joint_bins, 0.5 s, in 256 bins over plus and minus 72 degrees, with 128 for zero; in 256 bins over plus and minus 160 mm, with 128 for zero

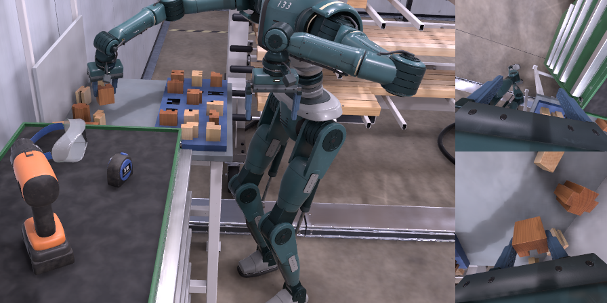R joints 81 24 -95 53 -109 87 -60, 607 -278 80, 2 -34 -94, 100 5 1, 54. L joints 109 88 -96 133 -81 99 -64, 301 340 233, 0 0 -100, 94 -34 0, 110. Torso joints 460. Base. Camera 915 1345 825, -38 -77 -52, -91 42 4

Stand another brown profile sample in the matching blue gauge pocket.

127 132 132 145 134 143 173 113 128 128 128 128 128 128 128 255 128 128 128 128
